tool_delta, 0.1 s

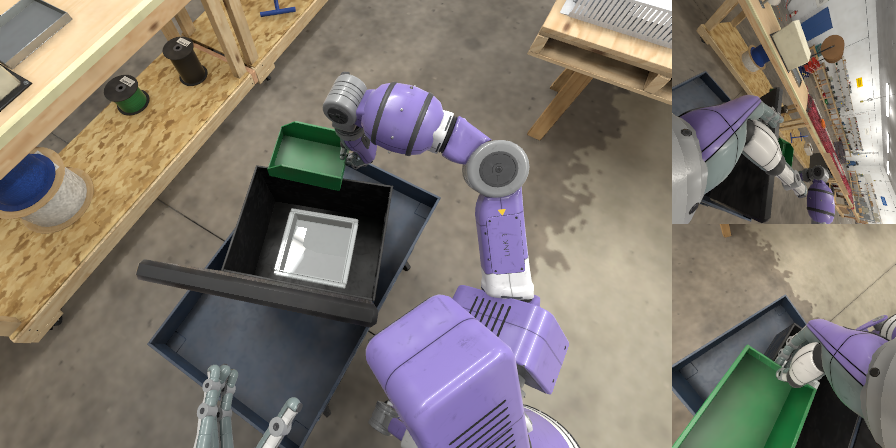R -16 710 461, -50 86 12, 84 51 -16, 1, tips 15 42 123, 24 57 124, 6 58 125, -10 43 56. L -118 405 -37, 27 -1 96, 87 -43 -24, 96, tips 15 12 123, 21 -106 124, 4 -106 125, -13 -107 122. Camera 1762, -5 93 37, 100 6 0

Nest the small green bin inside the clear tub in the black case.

R444505495501499499499t501515494i499495498m500492496r500500500 L500500500500500500500
